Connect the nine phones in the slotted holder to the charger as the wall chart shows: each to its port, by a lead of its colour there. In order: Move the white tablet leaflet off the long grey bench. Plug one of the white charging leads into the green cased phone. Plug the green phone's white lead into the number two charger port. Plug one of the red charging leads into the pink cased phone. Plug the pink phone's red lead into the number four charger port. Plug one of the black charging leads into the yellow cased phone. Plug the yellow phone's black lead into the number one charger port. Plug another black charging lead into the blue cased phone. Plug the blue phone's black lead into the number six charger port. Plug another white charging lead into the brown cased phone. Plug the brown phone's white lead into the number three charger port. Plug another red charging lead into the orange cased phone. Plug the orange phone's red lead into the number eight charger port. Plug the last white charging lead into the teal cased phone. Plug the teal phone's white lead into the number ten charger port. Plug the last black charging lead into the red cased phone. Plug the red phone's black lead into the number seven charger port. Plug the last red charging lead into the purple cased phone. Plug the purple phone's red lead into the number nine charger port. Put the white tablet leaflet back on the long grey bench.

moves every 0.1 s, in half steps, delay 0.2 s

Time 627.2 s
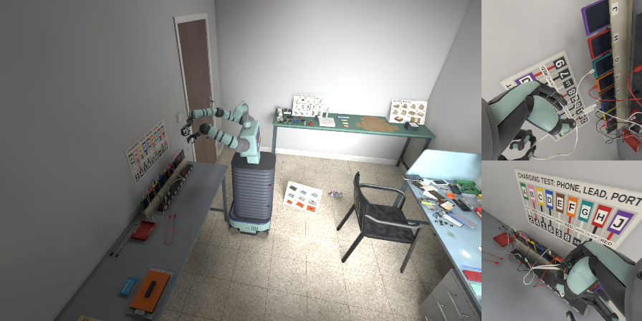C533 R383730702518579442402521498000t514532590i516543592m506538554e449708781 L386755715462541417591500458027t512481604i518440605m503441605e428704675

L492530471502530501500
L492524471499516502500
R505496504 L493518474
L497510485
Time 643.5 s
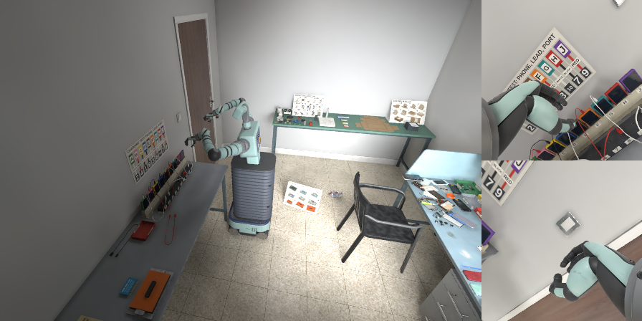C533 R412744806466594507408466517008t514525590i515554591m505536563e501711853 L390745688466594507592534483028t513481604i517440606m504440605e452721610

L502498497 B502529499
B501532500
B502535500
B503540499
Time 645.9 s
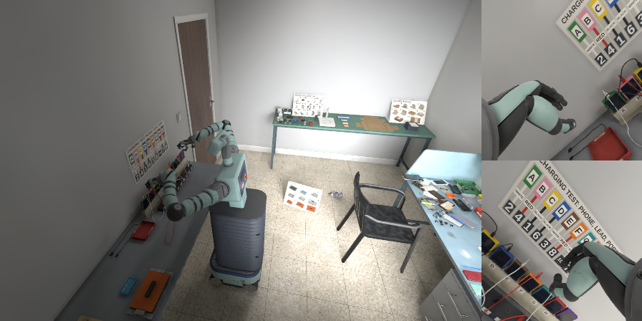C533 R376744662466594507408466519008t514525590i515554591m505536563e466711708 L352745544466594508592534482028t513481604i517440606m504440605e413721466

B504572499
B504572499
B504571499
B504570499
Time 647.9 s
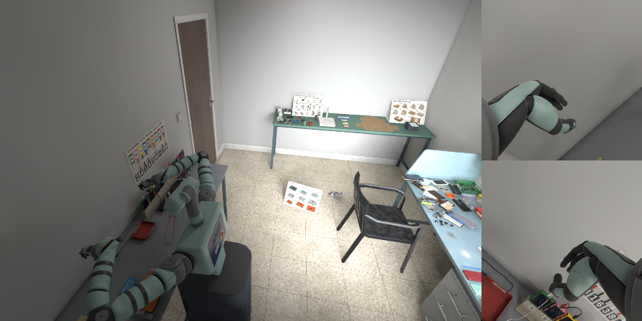C533 R344744541467594508408466520008t514525590i515554591m505536563e434711586 L319745423467594508592534481028t513481604i517440606m504440605e378721344

B501518500
B501514500
B500510500
B500506500
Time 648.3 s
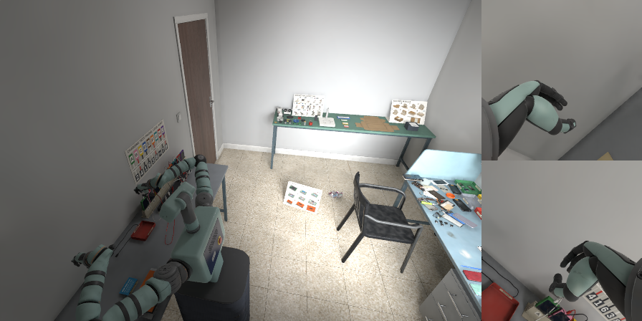C533 R342744533467594508408466520008t514525590i515554591m505536563e432711578 L317745415467594508592534481028t513481604i517440606m504440605e376721336

hold
hold
hold
hold
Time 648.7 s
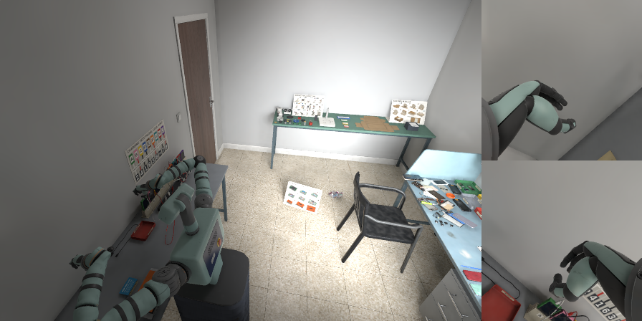C533 R342744531467594508408466520008t514525590i515554591m505536563e432711576 L316745413467594508592534481028t513481604i517440606m504440605e376721335

hold
hold
R492510494498500499500
R479528488497500495500
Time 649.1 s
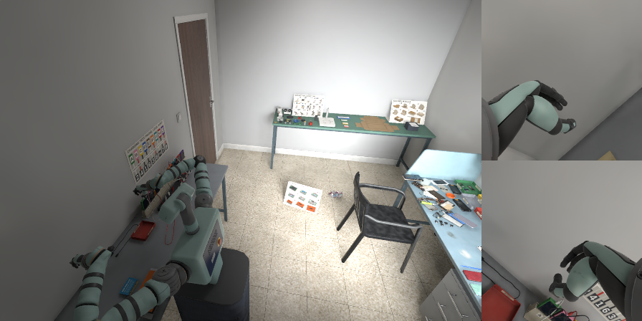C533 R342744532467594508408466520008t514525590i515554591m505536563e432711576 L316745414467594508592534481028t513481604i517440606m504440605e376721335

R462548483496500492500
R449564477495502491500
R440576473494502488500
R435582469493502487500
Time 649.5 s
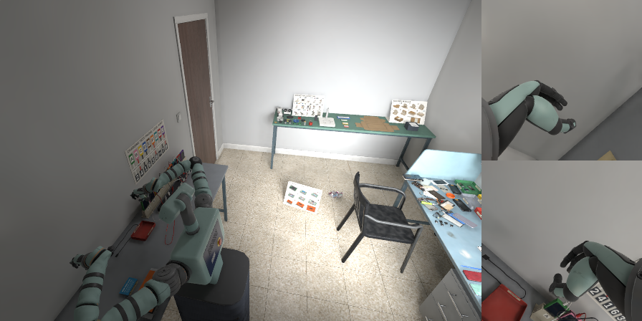C533 R334755528472596505406472521008t514525590i515554591m505536563e421714574 L316745414467594508592534481028t513481604i517440606m504440605e376721335

R435586469493502487500
R438588471493502487500e423538462
R445592476492502488500
R449596480493500489500
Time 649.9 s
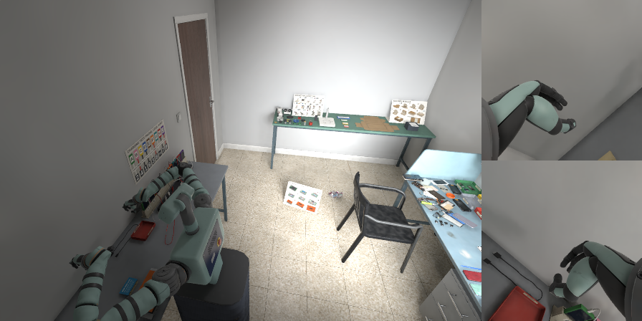C533 R319775522484599500404484524008t514525590i515554591m505536563e403721567 L316745414467594508592534481028t513481604i517440606m504440605e376721335

R457602486495500491500
R463606491495502493500
R471608498497502495500
R476606501497500495500e472564470
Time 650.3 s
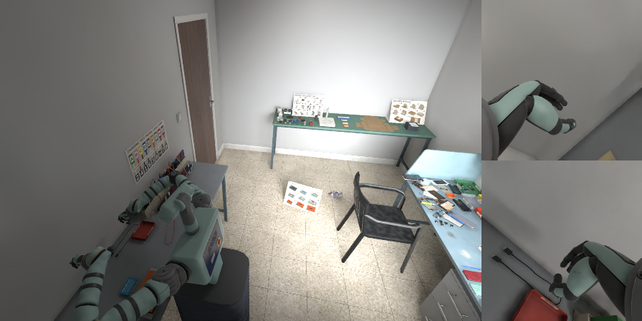C533 R309798518492600495403494525008t514525590i515554591m505536563e391735560 L316745414467594508592534481028t513481604i517440606m504440605e376721335

R480600502495500496500e476560469
R483588502497500498500
R488564503497500498500
R493542502
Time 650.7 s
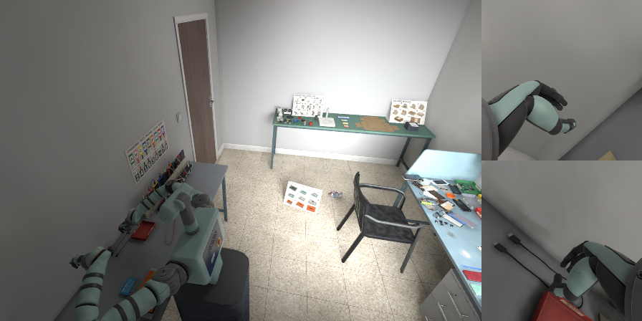C533 R304820518497600493403499526008t514525590i515554591m505536563e386748553 L316745414467594508592534481028t513481604i517440606m504440605e376720335

R499518502
R502504501
R502496501500502500500
hold
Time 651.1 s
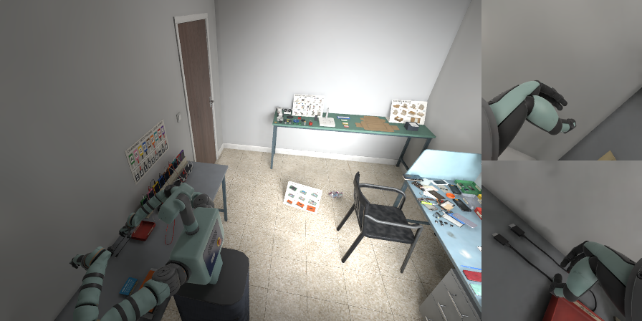C533 R303826519498600492403500526008t514525590i515554591m505536563e385752551 L316745414467594508592534481028t513481604i517440606m504440605e376721335

hold
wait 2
R499514489
R496530476500498500500
R497532475
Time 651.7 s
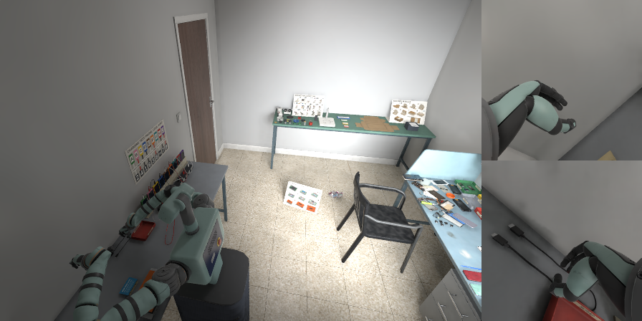C533 R302826518498600492404500526008t514525590i515554591m505536563e385753550 L316745414467594508592534481028t513481604i517440606m504440605e376721335

R499530482
R500528490
R502522497
R503510500
